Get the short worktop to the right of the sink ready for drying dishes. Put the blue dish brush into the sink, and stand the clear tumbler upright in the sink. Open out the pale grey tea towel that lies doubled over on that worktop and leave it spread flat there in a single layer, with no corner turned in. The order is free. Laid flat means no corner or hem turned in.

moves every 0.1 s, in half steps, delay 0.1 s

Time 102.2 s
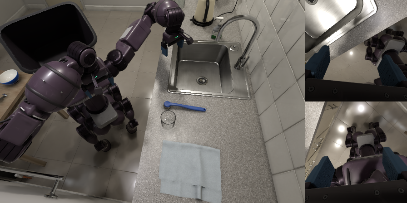C557 R438632356499600500419499441094e386612293 L519647430500600500419500441094e495637505

hold
R497490504e520518497 L498492502e510510501
R493472509498500498500e546538500 L495474507498500498500e524516499
R495458511e556542509 L495458507e522496501
R499454506e530518516 L497454504498500498500e514470502
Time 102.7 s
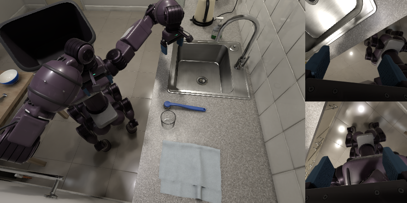C557 R437628357500600499419499441094e390616293 L519644431501600499419500441094e497638505

R501468496e500496514 L500466498502500500500e510460499
R506492487502500502500e490498503 L505488489504500501500e509474495
R510508487 L509504489
R509508491502500502500
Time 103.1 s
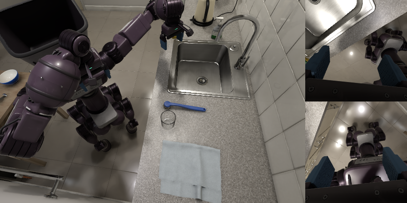C557 R437623357500600499420499441094e392617295 L519638431500600501419501441094e500632505

L500498500
R493492507 L495494507498500500500
hold
hold
